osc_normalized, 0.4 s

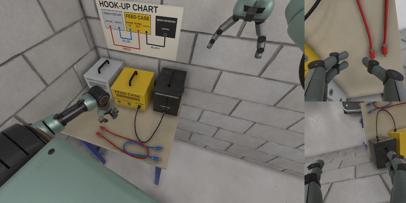R 624 4 1372, -1 0 -100, 0 100 0, 126, tips 0 -75 146, 12 74 147, -12 74 147. L 396 468 925, 10 12 -99, -95 30 -6, 27, tips 0 23 146, 12 -22 147, -12 -22 147. Base. Camera 122 39 1603, 57 31 -77, 47 -88 0

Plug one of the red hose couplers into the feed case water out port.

[-0.003, -0.001, -0.001, 0.000, 0.000, 0.000, -1.00, 0.000, 0.000, 0.000, 0.000, 0.000, 0.000, 0.000, 0.000, 0.000, -0.297, 0.167, -0.238, 0.014, -0.029, 0.546, 0.57, 0.000, 0.000, 0.000, 0.000, 0.000, 0.000, 0.000, 0.000, 0.000, 0.000, 0.000, 0.000]
